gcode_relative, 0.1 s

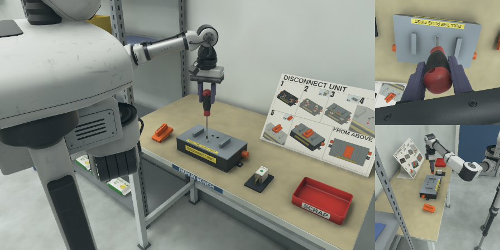R 659 193 249, 0 0 -100, -58 82 -1, 33. Base. Camera 100 -541 649, 47 74 -48, 83 -55 -3

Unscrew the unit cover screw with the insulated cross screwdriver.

G91 G1 X0.0 Y0.0 Z0.0 A-0.1 B0.0 C-12.8 S23.6
